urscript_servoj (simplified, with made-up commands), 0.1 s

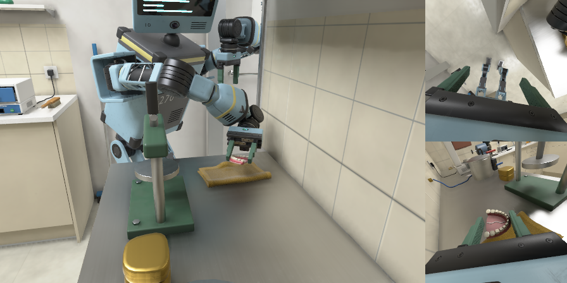R joints 124 15 -124 85 -122 115 140, 588 -272 81, 28 -90 -34, -96 -29 0, 55. L joints 137 23 -80 114 -65 98 -86, 359 50 237, 0 0 -100, 0 -100 0, 110. Torso joints 418. Camera 947 -975 436, -51 78 -36, 84 55 1
right: servoj([2.1629, 0.2579, -2.1651, 1.4808, -2.1348, 2.0056, 2.4374])
right: rq_move(127)
left: servoj([2.3855, 0.3990, -1.4011, 1.9848, -1.1281, 1.7080, -1.4950])
left: rq_move(0)
set_torso([0.418])

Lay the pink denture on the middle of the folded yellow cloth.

right: servoj([2.1837, 0.2442, -2.1733, 1.5083, -1.9773, 1.9357, 2.5404])
right: rq_move(132)
left: servoj([2.3891, 0.3982, -1.3990, 1.9833, -1.1262, 1.7101, -1.4947])
set_torso([0.416])
